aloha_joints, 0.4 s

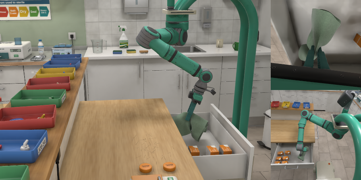R joints -52 99 -123 123 -100 77 4, 69 413 813, 31 -4 -95, 16 99 1, 12. Camera 502 2066 1507, -7 -95 -29, -100 8 -1
[-0.902, 1.720, -2.143, 2.151, -1.752, 1.335, 0.078, 0.09]

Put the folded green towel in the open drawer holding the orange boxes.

[-0.913, 1.665, -2.224, 2.208, -1.854, 1.298, 0.030, 0.05]
